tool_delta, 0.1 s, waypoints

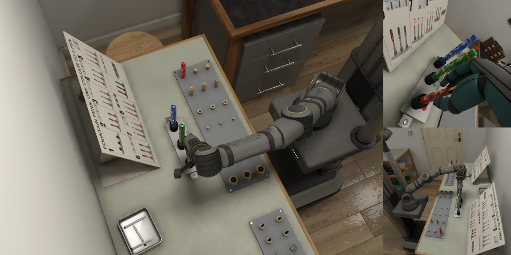R 33 1184 477, 0 100 0, -26 0 97, 20, tips 13 23 104, 18 56 105, 3 57 105. Base. Camera 2148, 3 90 43, 100 -3 0

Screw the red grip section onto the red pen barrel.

R500500500500500499501t500499500i500500500m500501500 B500501500
